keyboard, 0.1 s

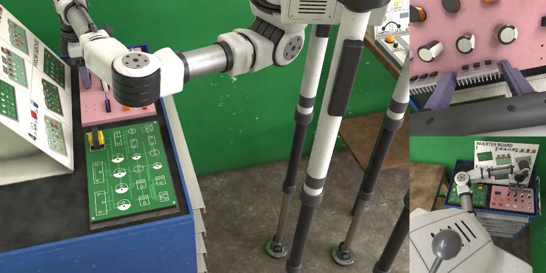R -343 732 1005, 0 100 0, 23 0 -97, 71. Base. Camera 1732, -1 70 72, 100 2 0

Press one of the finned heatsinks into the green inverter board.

-
